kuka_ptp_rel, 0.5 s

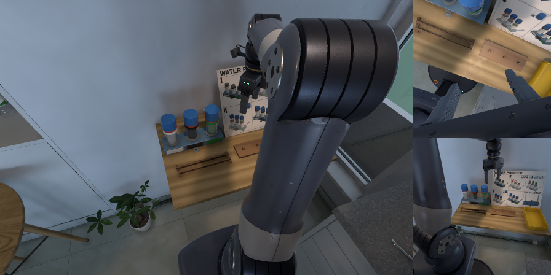R joints 21 21 79 0 80 119, 461 -154 292, 0 0 -100, 64 -77 0, 75. Torso joints 547. Base. Head -17 50. Camera 15 130 719, 62 -19 -76, -30 -95 0

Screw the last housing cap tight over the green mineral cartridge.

END
